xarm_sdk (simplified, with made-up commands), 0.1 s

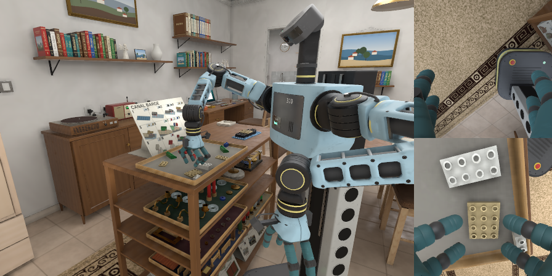R 416 -169 44, 0 1 -100, -54 84 1, 40, tips 19 -28 113, 19 28 113, -19 28 113, -19 -28 113. L 283 343 -1, 0 0 -100, 0 -100 0, 112, tips 19 66 131, 19 -66 131, -19 -66 131, -19 66 131. Base. Camera 544 734 421, -19 -94 -27, -98 20 -2
right.set_servo_cartesian([416.5, -168.8, 44.0, 179.5, 0.4, -147.4])
right.set_gripper_position(307)
right.move_thumb(18.6, -28.3, 113.0)
right.move_index(18.6, 28.2, 112.7)
right.move_middle(-18.6, 28.5, 113.0)
right.move_ring(-18.6, -28.3, 112.7)
left.set_servo_cartesian([283.2, 342.5, -1.1, -179.9, 0.0, 0.0])
left.set_gripper_position(850)
left.move_thumb(18.5, 66.1, 131.0)
left.move_index(18.6, -66.1, 131.0)
left.move_middle(-18.6, -66.1, 131.0)
left.move_ring(-18.6, 66.1, 131.0)
base.move(0.0, 0.0, 0.0)

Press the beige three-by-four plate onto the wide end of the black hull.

right.set_servo_cartesian([415.2, -168.9, 30.3, 179.9, 0.1, -147.4])
right.set_gripper_position(302)
right.move_thumb(18.6, -27.5, 112.2)
right.move_index(18.6, 27.8, 112.1)
right.move_middle(-18.6, 28.5, 113.1)
right.move_ring(-18.6, -28.2, 112.8)
left.set_servo_cartesian([283.2, 342.6, -1.1, -179.9, 0.0, 0.0])
